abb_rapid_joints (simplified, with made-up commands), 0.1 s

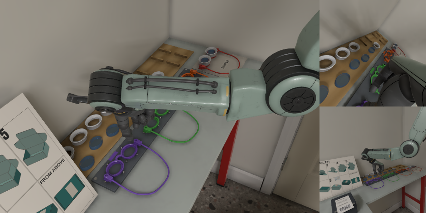R joints -24 18 73 -36 -101 103, 569 88 811, -1 0 -100, 12 -99 0, 12, tips 19 34 149, 21 78 150, 8 52 90, -13 49 79. Torso joints 735. Base. Camera 218 587 1428, 36 -66 -66, -88 -47 0
MoveAbsJ [-24.4,17.9,72.7,-35.7,-101.5,103.5], v10, fine, tool0;
g_MoveTo 11.7;
Set_thumb [19.1,34.4,148.6];
Set_index [20.7,78.0,150.0];
Set_middle [8.3,52.4,90.0];
Set_ring [-13.0,48.7,79.5];
Set_torso [735.5];
Set_base [0.0,0.0,0.0];

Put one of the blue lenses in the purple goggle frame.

MoveAbsJ [-24.3,15.9,75.6,-37.2,-96.6,96.2], v150, fine, tool0;
g_MoveTo 14.0;
Set_thumb [19.2,33.0,148.6];
Set_index [19.7,80.0,150.0];
Set_middle [8.3,52.4,90.1];
Set_ring [-13.0,49.0,79.0];
